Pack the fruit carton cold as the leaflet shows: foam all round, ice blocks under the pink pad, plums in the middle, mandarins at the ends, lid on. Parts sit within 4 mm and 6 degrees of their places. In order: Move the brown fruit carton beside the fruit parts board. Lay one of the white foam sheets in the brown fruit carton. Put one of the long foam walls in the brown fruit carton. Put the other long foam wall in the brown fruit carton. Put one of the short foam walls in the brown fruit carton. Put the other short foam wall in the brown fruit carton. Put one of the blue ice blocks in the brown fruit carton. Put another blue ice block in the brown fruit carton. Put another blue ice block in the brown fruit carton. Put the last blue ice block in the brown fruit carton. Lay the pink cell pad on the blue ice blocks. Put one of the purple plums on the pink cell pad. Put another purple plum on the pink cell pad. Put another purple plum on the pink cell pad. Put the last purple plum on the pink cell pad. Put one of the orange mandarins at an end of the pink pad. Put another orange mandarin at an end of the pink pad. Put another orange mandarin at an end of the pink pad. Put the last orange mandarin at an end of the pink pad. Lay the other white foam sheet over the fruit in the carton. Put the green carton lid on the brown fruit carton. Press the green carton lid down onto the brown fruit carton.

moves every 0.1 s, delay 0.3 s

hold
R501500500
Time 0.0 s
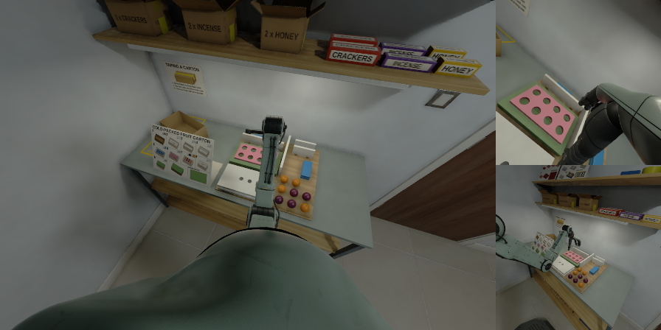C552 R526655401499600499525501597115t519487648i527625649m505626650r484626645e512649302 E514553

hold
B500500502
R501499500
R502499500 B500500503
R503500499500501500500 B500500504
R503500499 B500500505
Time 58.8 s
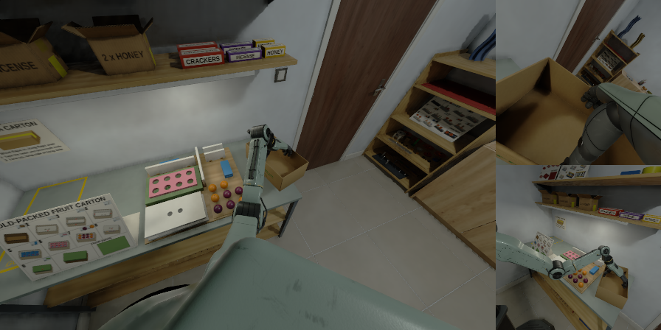C549 R535667411498600500583501555115t518484644i527637642m506629645r484637639e499636310 E434549

R468499502500495501500 B500500475
R468499502500495500500 B500500475
R468499501500495500500 B500500475
R468499500500495500500 B500500475
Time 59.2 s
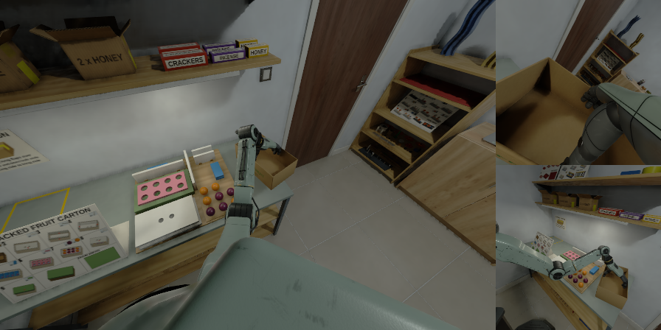C549 R521667413498600500579501561115t518484644i527637642m506629645r484637639e493637309 E434549

R468499499500495500500 B500500475
R469499498500495501500 B500500475
R469500498500495501500 B500500475
R468500498500495500500 B500500475
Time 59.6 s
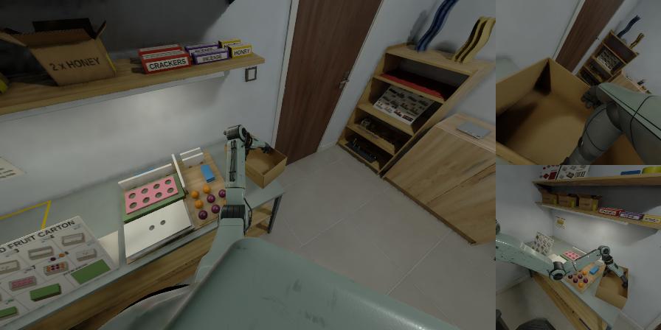C549 R506667413499600500574501567115t518484644i527637642m506629645r484637639e487638308 E434549

R468499498500495500500 B500500475
R468499497500495500500 B500500476
R469499496500495500500 B500500476
R469499495500495500500 B500500476
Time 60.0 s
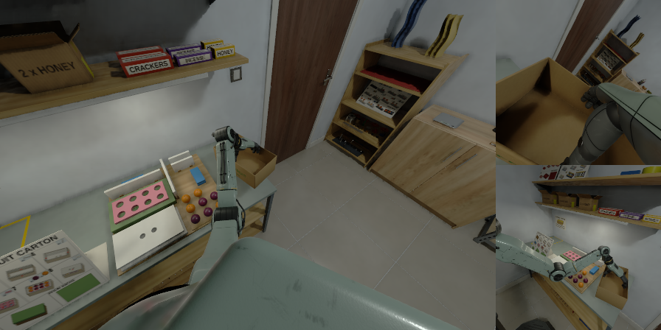C549 R492667413498600500569501572115t518484644i527637642m506629645r484637639e481639307 E434549

R470499495500495501500 B500500476
R470500494499495501500 B500500476
R470500494499496500500 B500500477
R470499493500496500500 B500500477
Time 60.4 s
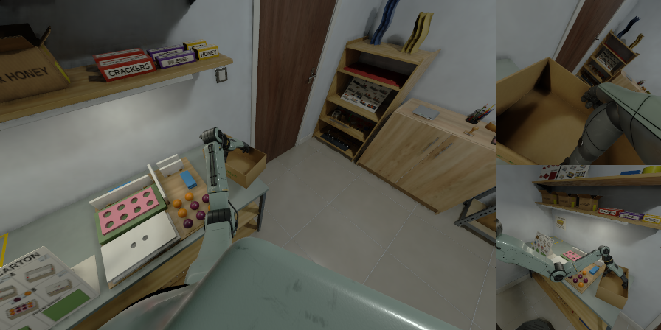C549 R478667411499600500563501577115t518484644i527637642m506629645r484637639e476640305 E434549

R471499493500495500500 B500500477
R472500492500495500500 B500500477
R472500492500495500500 B500500478
R472499492500496501500 B500500478
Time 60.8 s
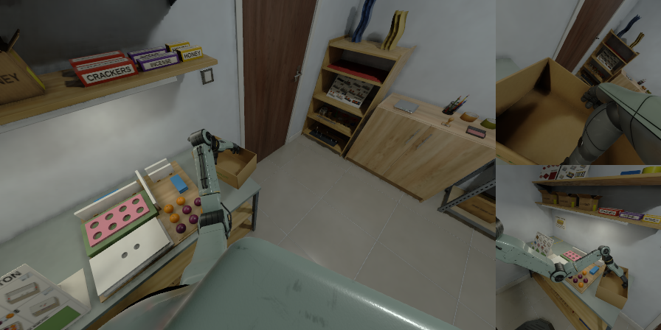C549 R465667409498600499558501582115t518484644i527637642m506629645r484637639e470641303 E434549

R472498492500496501500 B500500478
R474499491500496500500 B500500478
R474499490500495500500 B500500479
R474499490500495500500 B500500480
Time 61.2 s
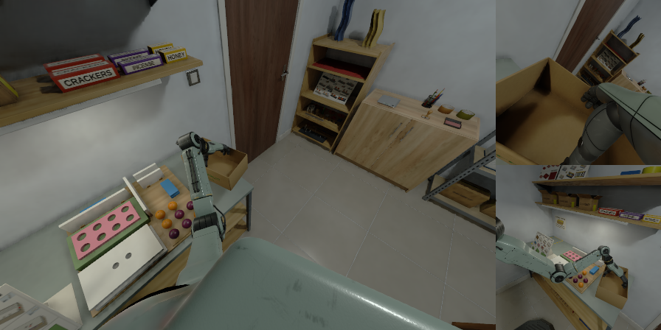C549 R452667405498600499552501586115t518484644i527637642m506629645r484637639e466642301 E434549

R475500490500496500500 B500500480
R475500490500496500500 B500500480
R477500490500496500500 B500500480
R477499490499496500500 B500500481
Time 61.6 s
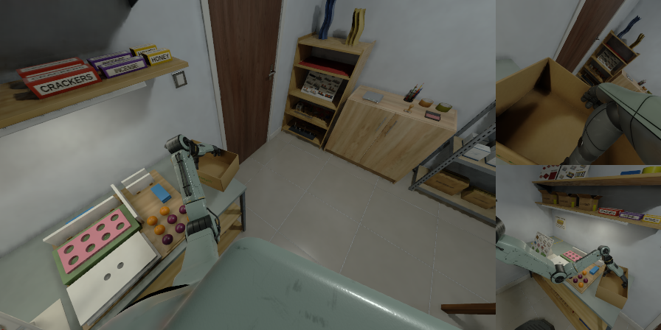C549 R441667402498600500546501589115t518484644i527637642m506629645r484637639e461642299 E434549

R478499489499496501500 B500500482
R478499489500496501500 B500500482
R479500489500497500500 B500500482
R480499489500497500500 B500500483
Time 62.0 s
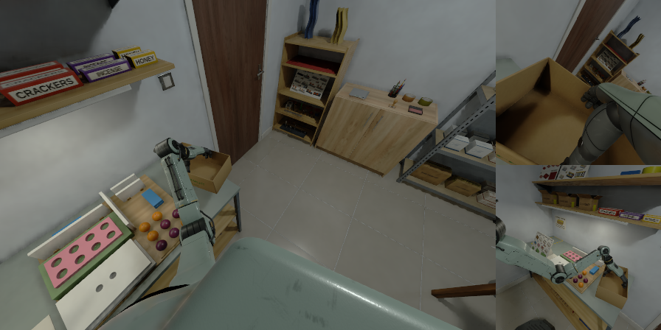C549 R430667397499600499540501592115t518484644i527637642m506629645r484637639e457643296 E434549

R480499489500496500500 B500500484
R481500490500496500500 B500500484
R481500490500497500500 B500500484
R482499490500497500500 B500500485
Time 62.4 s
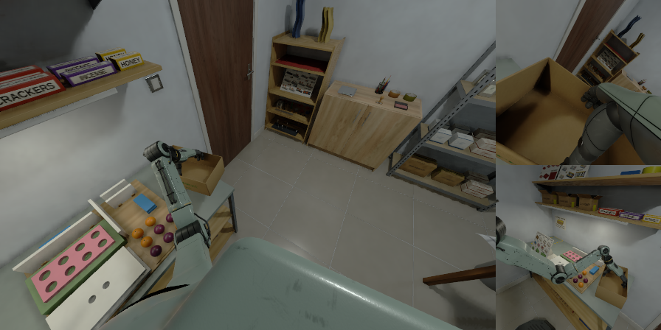C549 R421667392498600499535501594115t518484644i527637642m506629645r484637639e454643294 E434549

R483499490500497500500 B500500486
R484499489500497500500 B500500486
R485499489500497500500 B500500487
R485499490500497501500 B500500487
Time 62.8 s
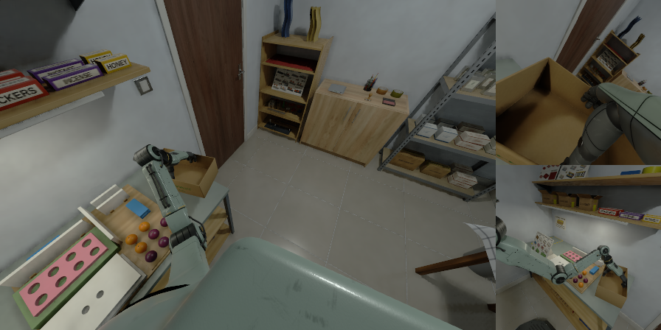C549 R412667388499600499530501595115t518484644i527637642m506629645r484637639e451644292 E434549

R486499491500497501500 B500500488
R487499491500497500500 B500500489
R487500491 B500500489
R488500492500498500500 B500500489
